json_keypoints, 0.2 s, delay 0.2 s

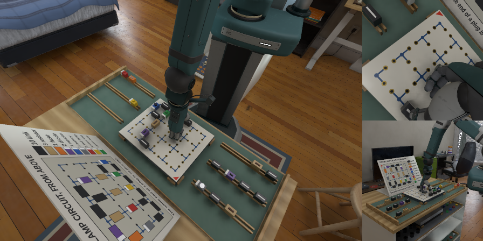R 445 -46 63, -60 9 -80, 79 -12 -60, 24, tips 15 36 125, 23 75 99, 5 77 105. Base. Camera 784 68 599, -53 -20 -83, -43 90 5
{"arm": {"points": [516.8, -56.9, 158.2, 427.7, -43.2, 75.9, 462.7, -48.6, 49.1], "thumb": [14.9, 36.4, 124.9], "index": [22.7, 74.9, 99.0], "middle": [5.2, 76.9, 104.5]}, "base": [0.0, 0.0, 0.000]}

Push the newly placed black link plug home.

{"arm": {"points": [515.4, -56.1, 176.6, 425.8, -42.4, 94.6, 462.5, -48.0, 66.7], "thumb": [12.0, 34.4, 124.9], "index": [22.7, 75.2, 98.9], "middle": [5.1, 76.4, 105.1]}}
